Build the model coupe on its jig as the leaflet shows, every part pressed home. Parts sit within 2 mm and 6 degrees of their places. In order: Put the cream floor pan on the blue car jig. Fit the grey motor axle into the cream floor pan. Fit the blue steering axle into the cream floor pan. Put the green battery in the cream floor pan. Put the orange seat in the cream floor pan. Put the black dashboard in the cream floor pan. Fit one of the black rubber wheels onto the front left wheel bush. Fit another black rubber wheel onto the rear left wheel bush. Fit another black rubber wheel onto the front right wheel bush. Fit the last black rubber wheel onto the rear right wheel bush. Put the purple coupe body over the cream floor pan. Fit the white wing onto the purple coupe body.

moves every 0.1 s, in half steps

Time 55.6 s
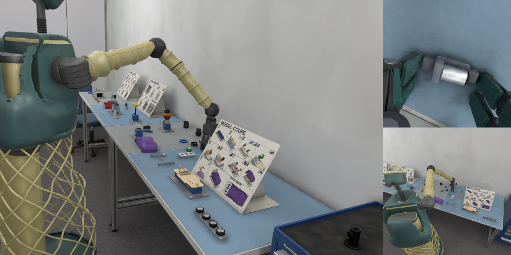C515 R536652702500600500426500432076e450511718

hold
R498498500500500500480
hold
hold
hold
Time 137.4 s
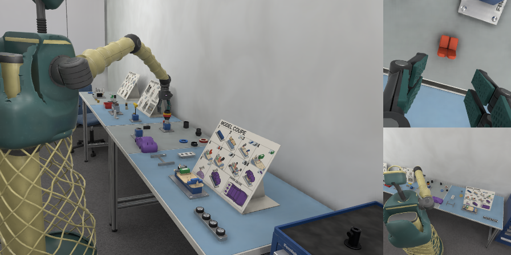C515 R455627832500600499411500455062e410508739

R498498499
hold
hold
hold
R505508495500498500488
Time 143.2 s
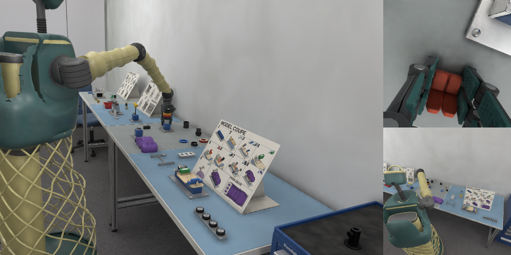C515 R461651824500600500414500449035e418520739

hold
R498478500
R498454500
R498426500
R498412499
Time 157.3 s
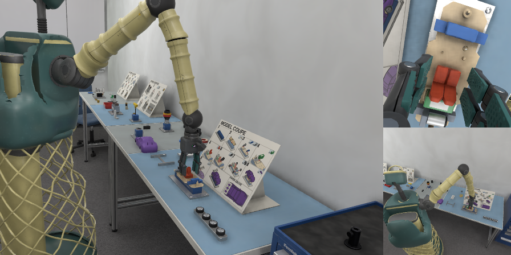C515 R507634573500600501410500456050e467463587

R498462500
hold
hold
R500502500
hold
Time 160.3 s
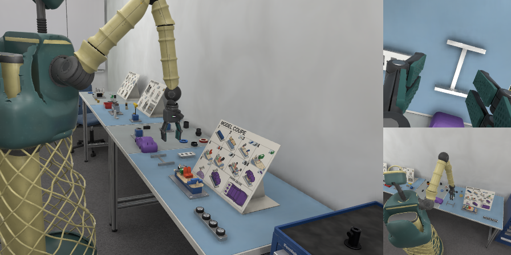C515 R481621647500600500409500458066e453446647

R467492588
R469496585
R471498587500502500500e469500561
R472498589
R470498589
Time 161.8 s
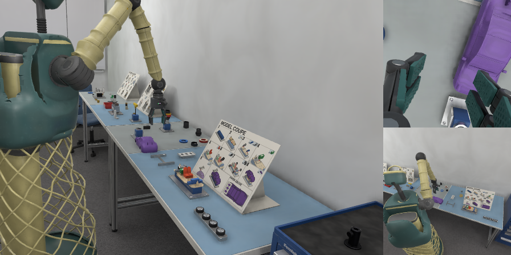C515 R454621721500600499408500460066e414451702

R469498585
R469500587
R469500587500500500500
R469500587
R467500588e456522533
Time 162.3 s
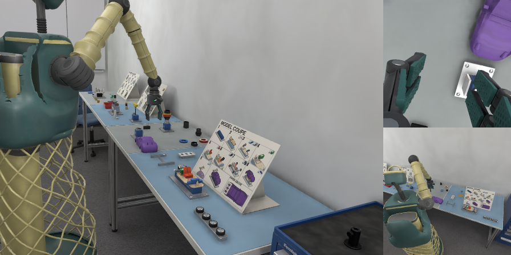C515 R445620745500600499408500461066e396457715

R467500586e482516519
R467500586502502500500e502512510
R467502586e512514509
R467504588e508520515
R469508587e508526519
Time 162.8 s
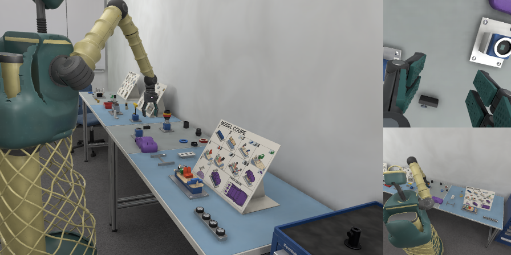C515 R436621769500600499408500462066e394462720

R469510587e517530519
R472516583e519534520
R476520582e512540526
R475528578e513548530
R476530571e515548527
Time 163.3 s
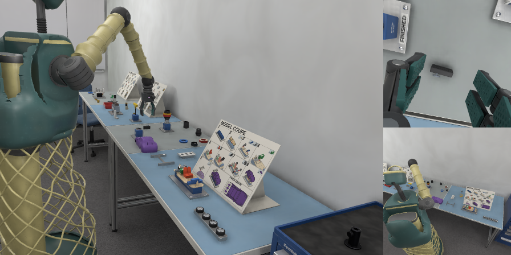C515 R429626793500600499408500462066e397473727

R485520542
hold
hold
hold
hold
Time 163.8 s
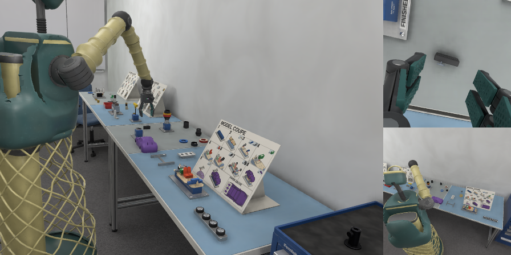C515 R427629798500600500408500462066e398477729

hold
R500500500
R498498500
hold
hold
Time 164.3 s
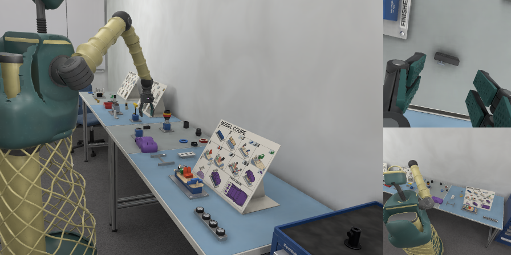C515 R427629798500600500408500462066e398477729

hold
R496528509
R494554518
R494556518
R498540511
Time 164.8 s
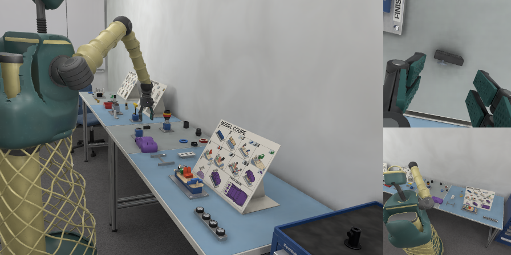C515 R426638801500600499408500462066e398485733

R500518502
R500502498
hold
hold
hold
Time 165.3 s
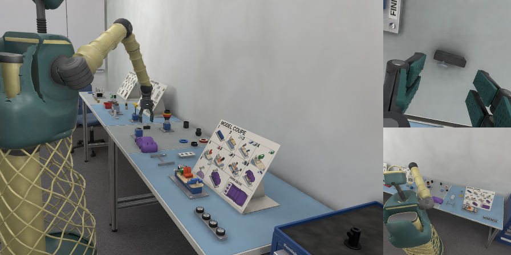C515 R426640802500600500408500462066e398487734

hold
hold
R500500500
R500508500500500500496
R501524498
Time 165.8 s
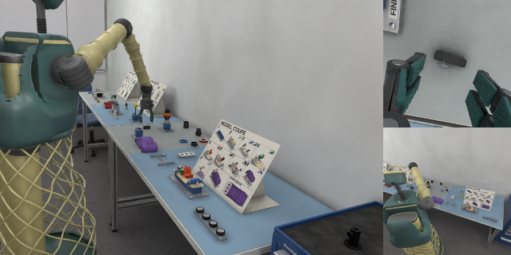C515 R426640802500600500408500462066e398487734

R501536498
R500540498
R498534500
R498524500
R498514500
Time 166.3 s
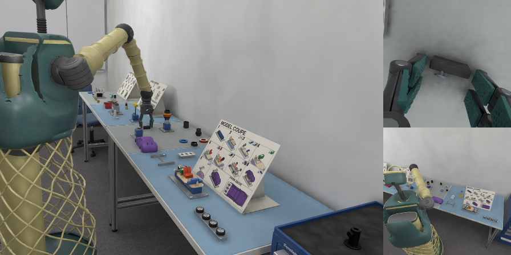C515 R426650801500600499408500462062e399494737

R500508498
Re510502498
R500500500
hold
hold
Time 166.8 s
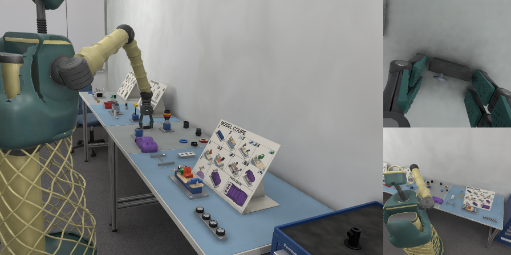C515 R426651801500600500408500462062e400495737

hold
hold
hold
R498498499
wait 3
R504502499
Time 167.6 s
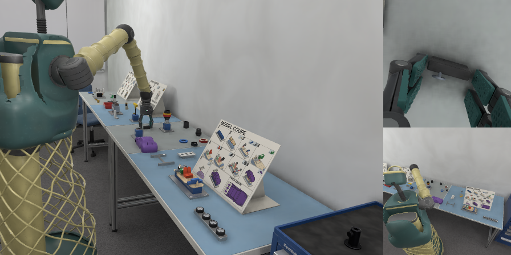C515 R425651801500600500408500462062e400494737

R506502499
hold
hold
hold
R500500498500500500475
hold
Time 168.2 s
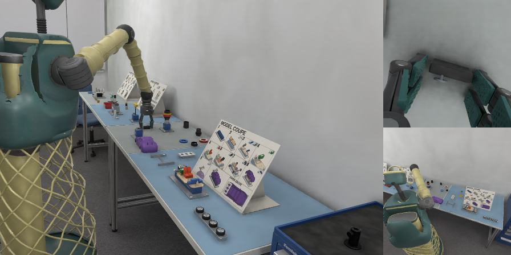C515 R426651801500600500408500462060e401495737

hold
hold
hold
hold
R500478500
R500454500
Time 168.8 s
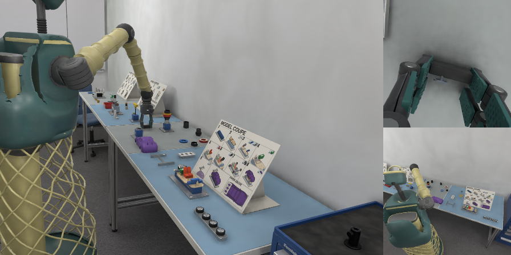C515 R426648801500600500408500462049e400493737

R500428500
R499416496
R502418489
R503428479
R508444463e508444465
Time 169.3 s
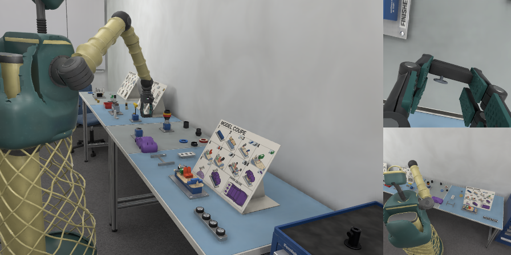C515 R427627797501600500408501462049e397477729

R514458447
R519474432500498500500
R520486419
R519492413498498500500
R518494410
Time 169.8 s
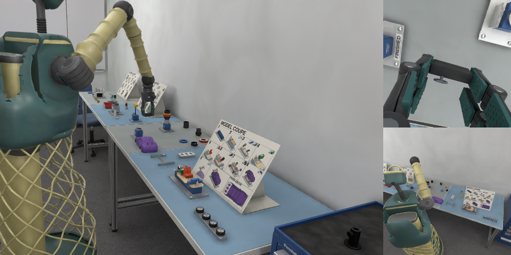C515 R432622776501600500408501460049e402464719

R519494407498498500500
R520494409
R523494413
R523496414498498500500e536474459
R523496413
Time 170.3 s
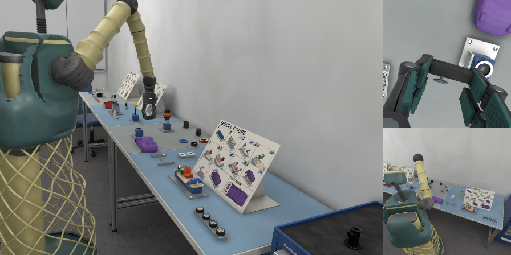C515 R438621751500600500409500458049e411455707

R524494410
R522494411500498500500
R521496413
R520496411498498499500
R520496409
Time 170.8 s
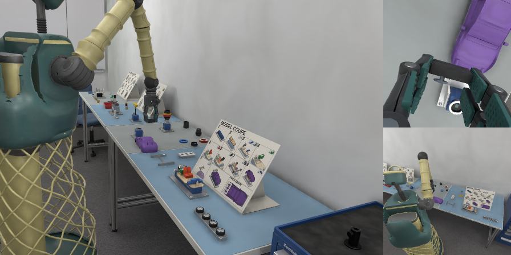C515 R444620726501600500410501457049e419449695

R520494409
R522494409498498500500
R524494410
R524498410
R525496414500498498500
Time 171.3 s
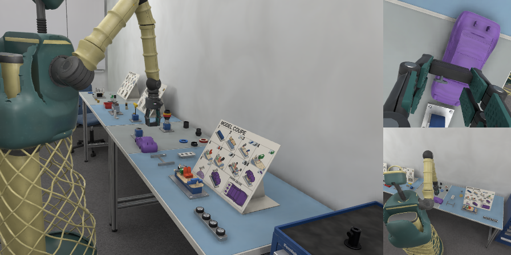C515 R451618701500600500410500456049e429444681

R525494416
R530498417
R534500416
R536502418
R536502418
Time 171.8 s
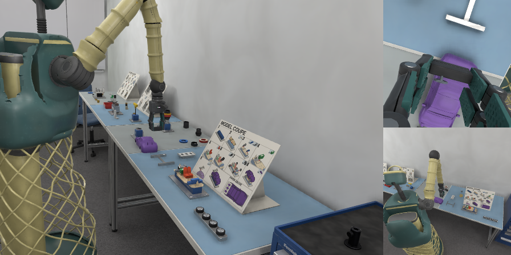C515 R459618678501600500411501455049e439442665

R538500417
R542498416e536500434
R542500416
R542504416
R542502416
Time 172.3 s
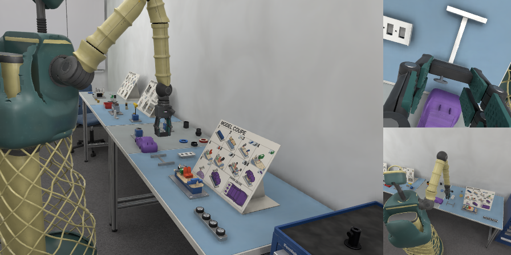C515 R470619654500600500411501455049e449443645

R542498418
R542498416
R540498415
R540498415
R538498415e507506424
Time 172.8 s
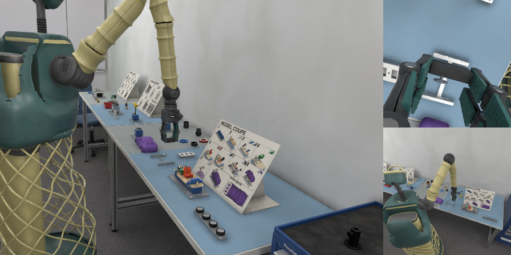C515 R481619630501600500411501455049e454444623

R536498416
R538498415
R540498415
R542500414
R540500417
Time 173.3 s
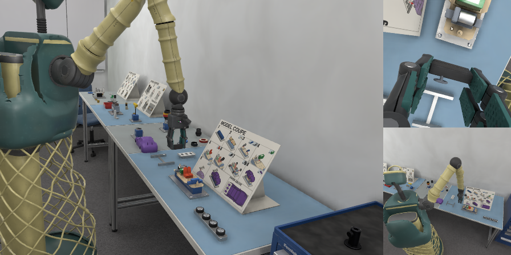C515 R492619607501600500411501455049e455446600

R538498423
R524496453
R509496486
hold
hold
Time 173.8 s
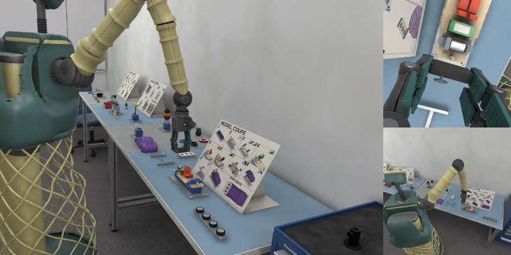C515 R496619599501600500411501455049e454448592

hold
hold
hold
R500498500
hold
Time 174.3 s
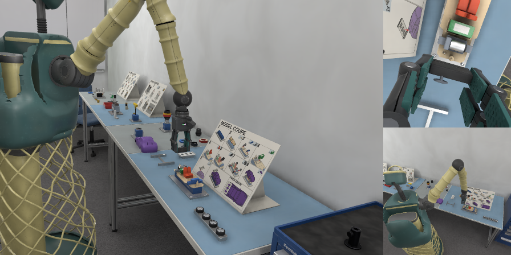C515 R496619598501600500411501455049e454448592

hold
hold
hold
R517500465e503506493
R533500429e507510486
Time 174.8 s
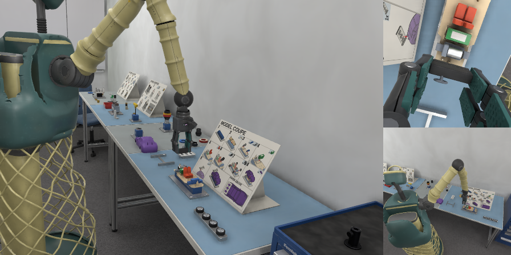C515 R498619593501600500411501455049e454448591

R538502417e510514479
R538502417e512516489
R534504424e514518489
R528512436e520522489
R517532457e533532500
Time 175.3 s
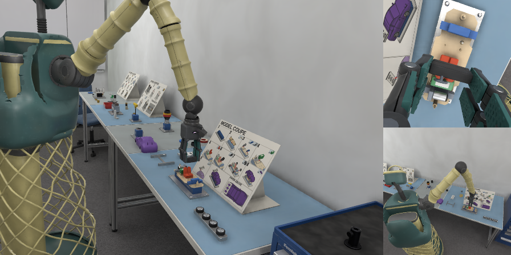C515 R508622572501600500411501455049e458453586

R508548480e542540511
R503548493
R502538500e526528506
R498520500
hold
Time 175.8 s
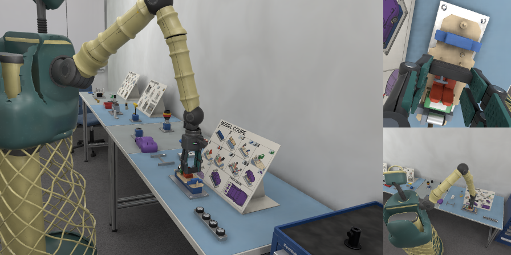C515 R509632570501600500411501455049e466462587

hold
hold
hold
hold
hold
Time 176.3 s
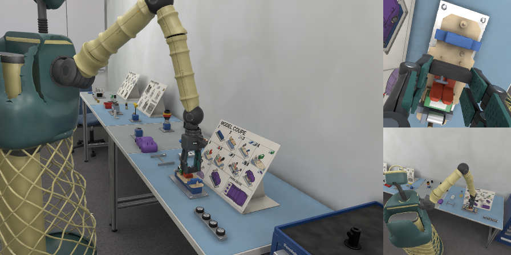C515 R509631571501600500411501455049e465461588

R495496503
hold
R499498502
hold
R500502500
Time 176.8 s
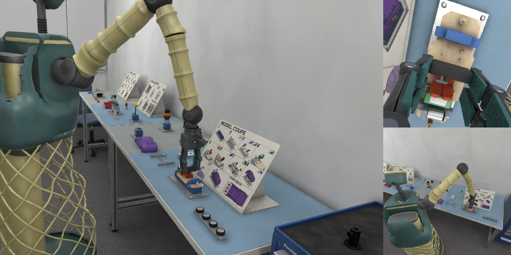C515 R508631571501600500411501455049e465461588

hold
R503510497
R506522492500500502500
R504528493
R501528498
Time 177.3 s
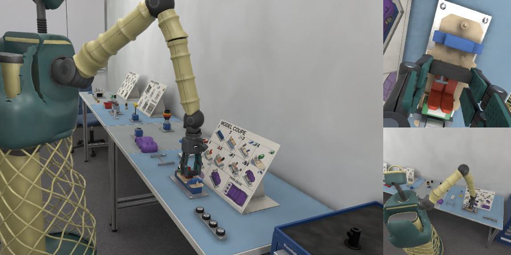C515 R509636570500600500411500455049e468465586

R497520503
R493512504
R493502504
R495498503
hold
